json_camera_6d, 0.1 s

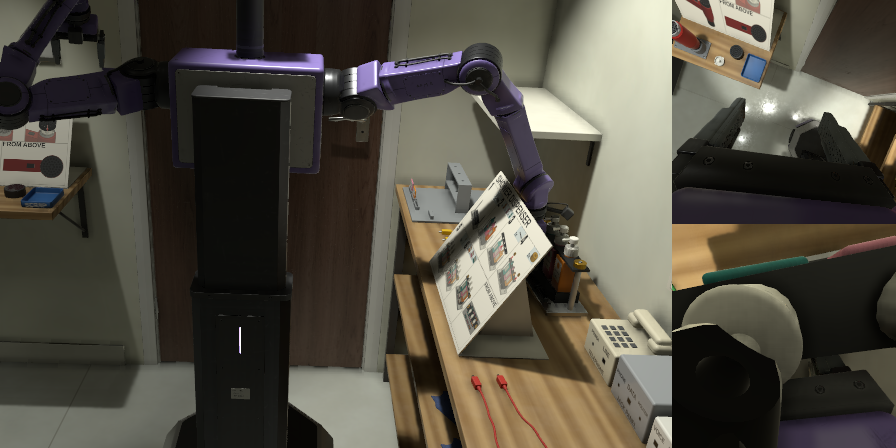R 489 91 1757, 5 90 43, 7 42 -90, 58. L -650 -418 1749, -20 64 74, 97 2 24, 94. Base. Camera 828, 5 -91 -41
{"right": {"position": [0.489, 0.091, 1.757], "rotation": [0.996, -0.076, 0.039, 0.068, 0.424, -0.903], "gripper": 0.058}, "left": {"position": [-0.650, -0.418, 1.749], "rotation": [-0.143, -0.766, 0.626, 0.970, 0.019, 0.244], "gripper": 0.094}, "base": [0.000, 0.000, 0.000]}

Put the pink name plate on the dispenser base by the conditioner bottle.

{"right": {"position": [0.489, 0.072, 1.748], "rotation": [0.996, -0.076, 0.039, 0.067, 0.425, -0.903], "gripper": 0.058}, "left": {"position": [-0.651, -0.418, 1.749], "rotation": [-0.143, -0.766, 0.626, 0.970, 0.018, 0.244], "gripper": 0.094}, "base": [0.000, 0.000, 0.000]}
